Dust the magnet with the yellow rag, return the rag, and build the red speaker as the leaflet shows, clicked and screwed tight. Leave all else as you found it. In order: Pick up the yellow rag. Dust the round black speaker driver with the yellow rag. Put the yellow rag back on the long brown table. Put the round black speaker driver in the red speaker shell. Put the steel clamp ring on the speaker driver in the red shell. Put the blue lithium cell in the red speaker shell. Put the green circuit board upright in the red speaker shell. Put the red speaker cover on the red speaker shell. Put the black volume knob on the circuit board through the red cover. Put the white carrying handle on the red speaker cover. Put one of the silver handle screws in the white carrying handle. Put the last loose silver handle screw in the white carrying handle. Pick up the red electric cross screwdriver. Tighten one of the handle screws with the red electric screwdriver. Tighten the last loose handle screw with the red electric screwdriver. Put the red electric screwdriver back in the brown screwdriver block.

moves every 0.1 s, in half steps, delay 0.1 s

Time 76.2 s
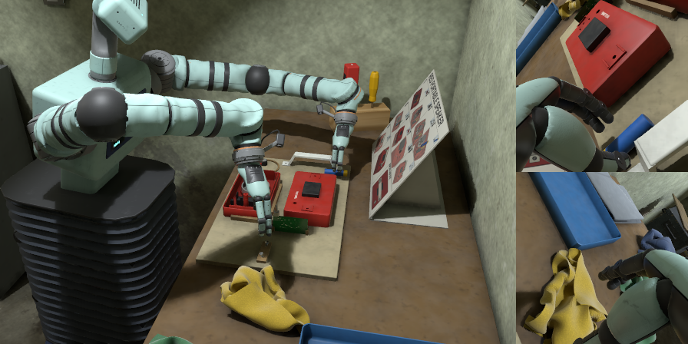C530 R501647467500600500518500402078t513493604i520585606m505585605e434582454 L557676570499600500518500598032t513483605i520439605m505438605e500632628

L496512501
L496502501
hold
hold
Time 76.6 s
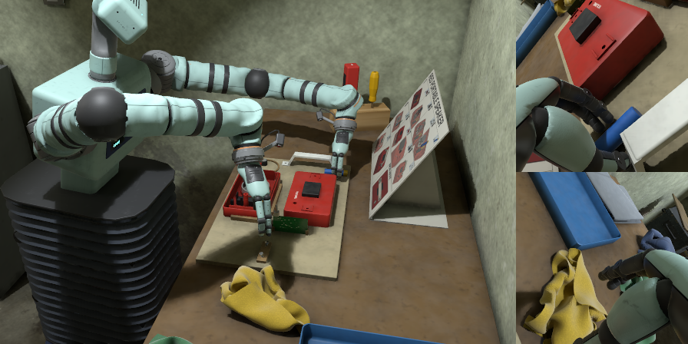C530 R501647467500600500518500402078t513493604i520585606m505585605e434582454 L556680570500600500518500598032t512483605i520439605m505438605e500634627

Lt500493500i500505500m500505500
hold
Li500505500m500505500
Lt500493499i500505500m500505500
Lt500493499i500505500m500505500
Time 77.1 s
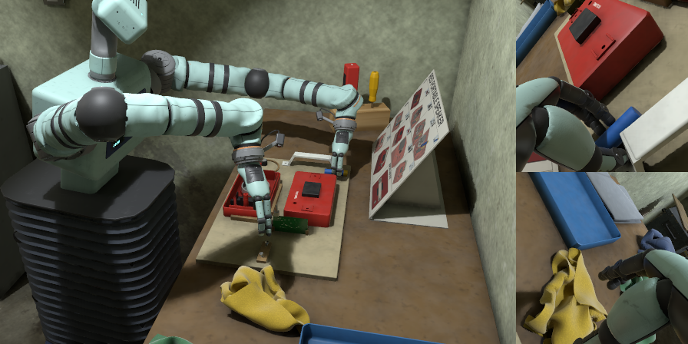C530 R501647467500600500518500402078t513493604i520585606m505585605e434582454 L556680570500600500518500598022t512478605i520443605m505443605e500634627

L496498499i500505500m500505500
Lt501500500i500501500m500501500
Lt501493498i499503499m500503498
Lt502485495i499506498m500506497
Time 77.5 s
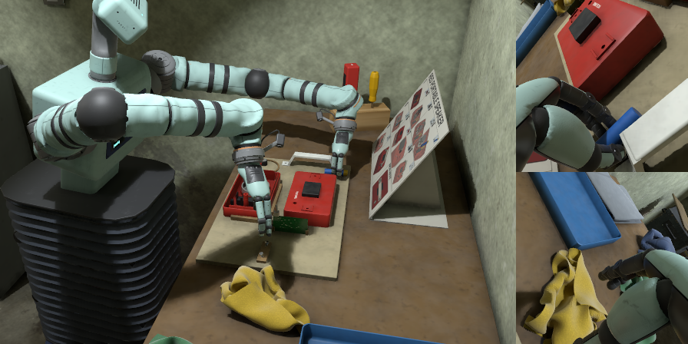C530 R501647467500600500518500402078t513493604i520585606m505585605e434582454 L556680570500600500518500598015t512475605i520447606m505447606e500634628

Lt502481493i499509497m500508496
hold
Li499510497m499509497
hold
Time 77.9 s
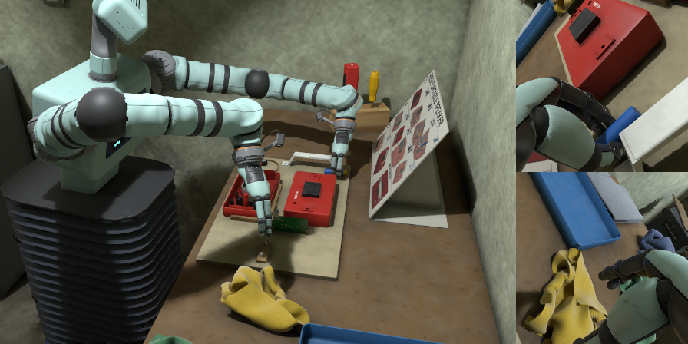C530 R501647467500600500518500402078t513493604i520585606m505585605e434582454 L556680570500600500518500598013t513473604i520447605m506447605e500634628

Lm499509496
hold
L496484501
L496460501
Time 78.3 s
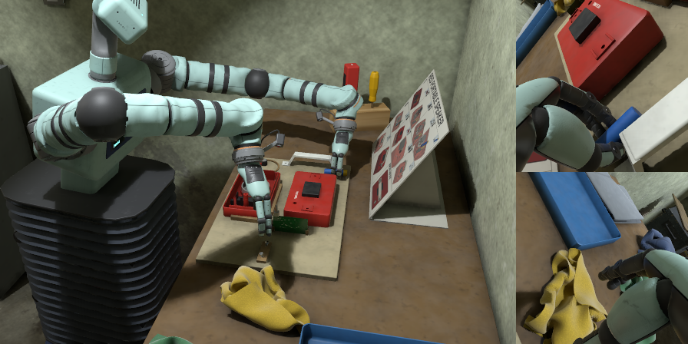C530 R501647467500600500518500402078t513493604i520585606m505585605e434582454 L556680570500600500518500598013t513473604i521448605m505448605e500634628

L494438499498500500500
L489424496e505464505
L469432483496502501500e501470515
L438456464
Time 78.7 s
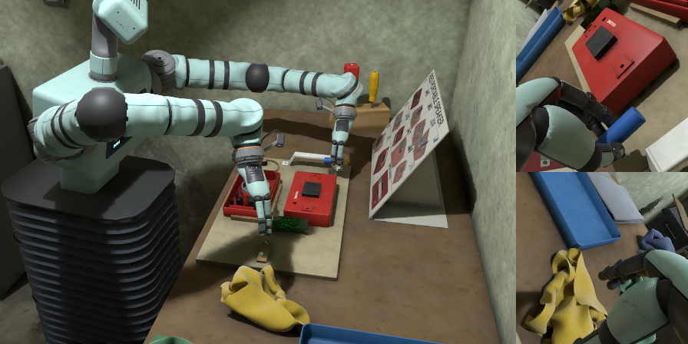C530 R501647467500600500518500402078t513493604i520585606m505585605e434582453 L556669570500600499518501598013t513473604i521448605m505448605e500628630

L418476454496500501500
L411484450494502501500
L411488448493502503500
L411490448495502503500
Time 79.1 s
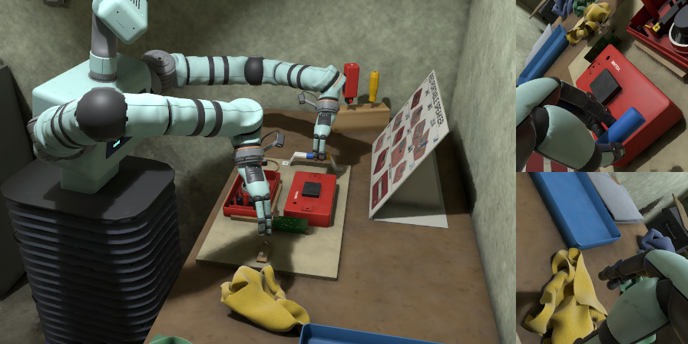C530 R501647467500600500518500402078t513493604i520585606m505585605e434582454 L540662560500600496519504598013t513473604i521448605m505448605e498627638

L409492448493502503500
L409496446493502503500
L409498446493502503500
L409498446493502503500
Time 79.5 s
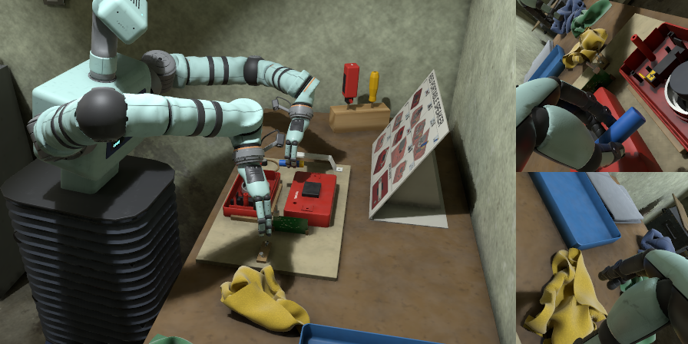C530 R501647467500600500518500402078t513493604i520585606m505585605e434582454 L521661548499600492520508598013t513473604i521448605m505448605e498628640

L411498448493502503500e507504479
L416498451493502503500
L430508462
L454528476496502501500
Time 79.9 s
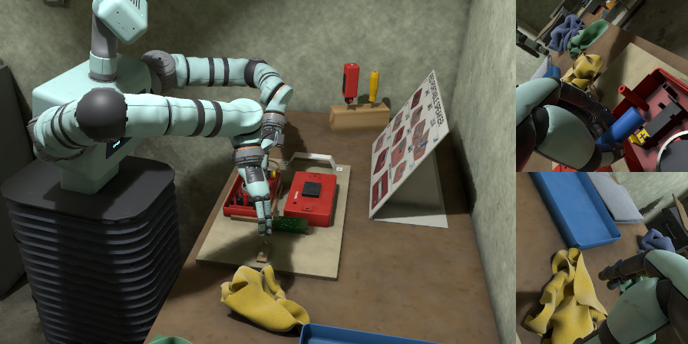C530 R501647467500600500518500402078t513493604i520585606m505585605e434582454 L502661537498599488521512597013t513473604i521448605m505448605e499629636

R498496502 L476540489
L491538496
L496526499
L498510502
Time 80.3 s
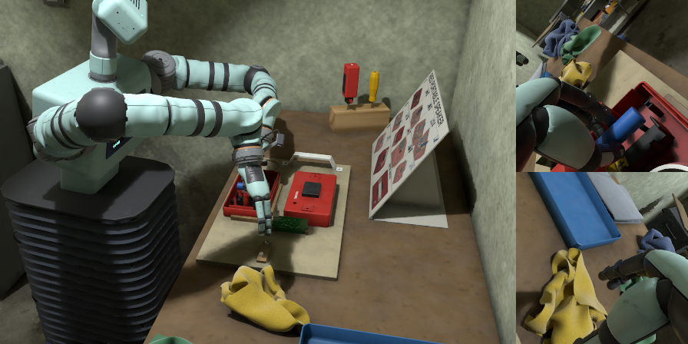C530 R501647467500600500518500402078t513493604i520585606m505585605e434582454 L495669533497599486522514597013t513473604i521448605m505448605e499634634

hold
hold
L498498502
L500502500502500502500
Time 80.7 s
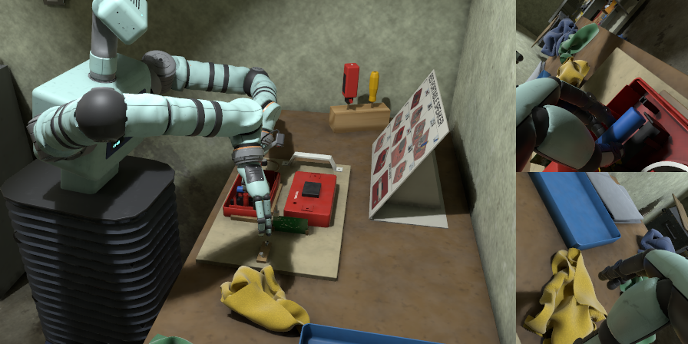C530 R501647467500600500518500402078t513493604i520585606m505585605e434582454 L495671533497599486522514596013t513473604i521448605m505448605e498635634

L500504500
L498506502502502502500
L498506502
L498506500500500502500
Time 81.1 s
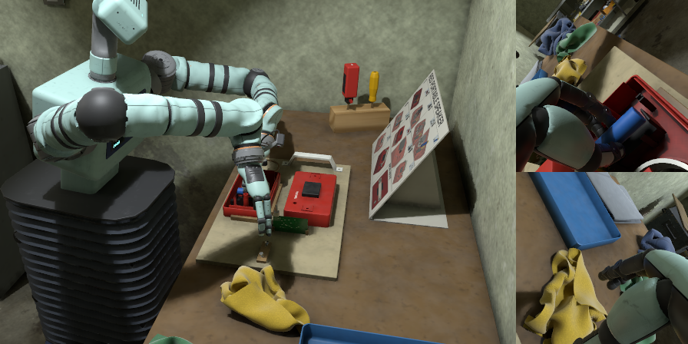C530 R501647467500600500518500402078t513493604i520585606m505585605e434582454 L495672533495599487523514596013t513473604i521448605m505448605e498636633

L498506500
L498506502
L498508502
L498512500
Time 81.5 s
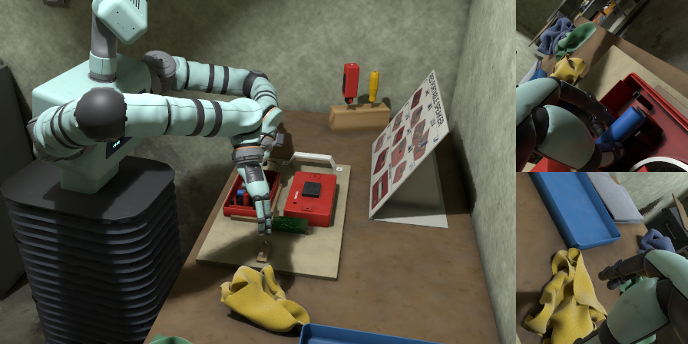C530 R501647467500600500518500402078t513493604i520585606m505585605e434582454 L495674533494599487522514596012t513473604i521448605m505448605e498637633

L498514500
L498514502
L498508502i498510496m500508497
L498502502
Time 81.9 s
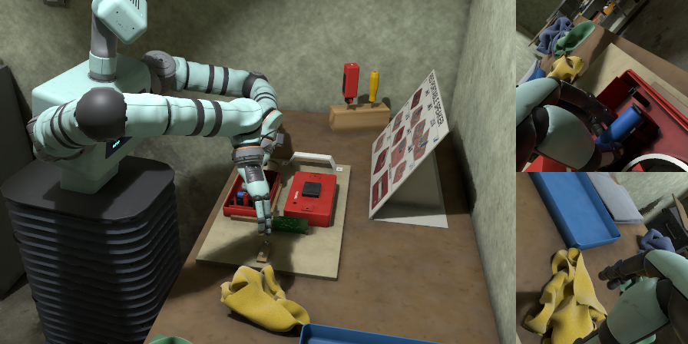C530 R501647467500600500518500402078t513493604i520585606m505585605e434582454 L495676533494599487522514596012t513473604i521448605m506448605e498639633

L498500500
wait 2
L498496502
hold
L498498500
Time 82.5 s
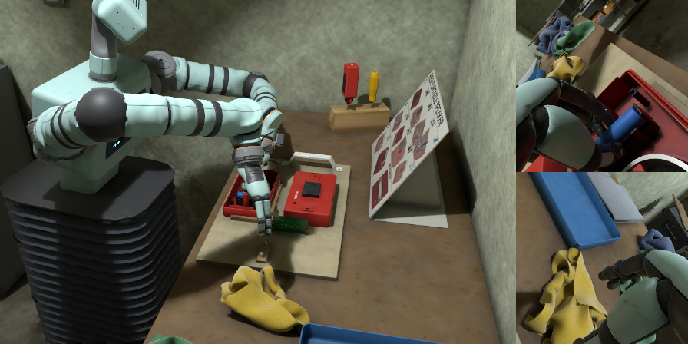C530 R501647467500600500518500402078t513493604i520585606m505585605e434582454 L495675533494599487522514596013t513473604i521448605m506448605e498638633

hold
L498496502
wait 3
Ri500501500 Lt501483494i498509497m499507497
Rt500506500i500496500m500494500 Lt501492498i499505499m499504499
Rt500512500i500491500m500489500 Lt500501500i501500500m501500500
